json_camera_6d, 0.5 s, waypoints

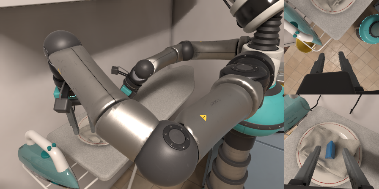R -133 49 792, -62 62 48, 17 -49 86, 52. L -154 92 506, -1 79 61, 99 -10 13, 32. Camera 1435, -3 -87 -50
{"right": {"position": [-0.133, 0.049, 0.792], "rotation": [-0.764, -0.614, -0.197, 0.173, -0.489, 0.855], "gripper": 0.052}, "left": {"position": [-0.154, 0.092, 0.506], "rotation": [-0.164, -0.606, 0.779, 0.986, -0.097, 0.133], "gripper": 0.032}}

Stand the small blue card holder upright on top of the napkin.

{"right": {"position": [-0.127, 0.032, 0.786], "rotation": [-0.767, -0.612, -0.195, 0.173, -0.490, 0.854], "gripper": 0.052}, "left": {"position": [-0.154, 0.092, 0.506], "rotation": [-0.164, -0.605, 0.779, 0.986, -0.097, 0.133], "gripper": 0.032}}
